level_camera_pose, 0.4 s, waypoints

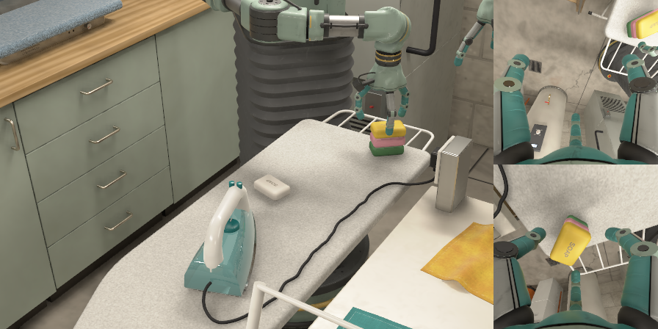R 304 828 1554, 0 100 0, -6 0 100, 100, tips 0 -58 146, 50 29 147, -50 29 147. L 547 676 1555, 0 100 0, -99 0 -17, 142, tips 0 82 147, 71 -41 147, -71 -41 147. Camera 1799, -2 52 85, 100 4 0
R576707638500600500494500600100t500500500i500500500m500500500 L637669639500600500401500483142t500500500i500500500m500500500

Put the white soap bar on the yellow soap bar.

R541702617500600500537500593100i501500500
